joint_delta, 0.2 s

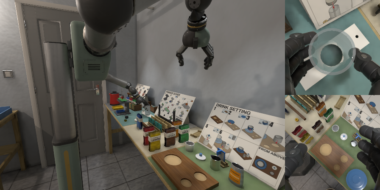R joints 111 103 -77 120 -83 29 162, 415 -423 1321, 45 45 -77, 71 -71 0, 79, tips 0 -49 145, 23 47 146, 0 47 147, -23 48 147. L joints 27 57 -49 79 -32 -2 140, 605 363 890, 54 -36 -77, -57 -82 -2, 52, tips 0 34 145, 23 -30 146, 0 -35 147, -23 -31 146. Torso joints 906. Base. Camera -33 -860 1296, 42 89 -19, 90 -43 -1

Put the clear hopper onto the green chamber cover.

R500500500500500500500501t500500500r500500500 L504536524560467484538485t500479495i500509498m500516497r500510498 B500500500
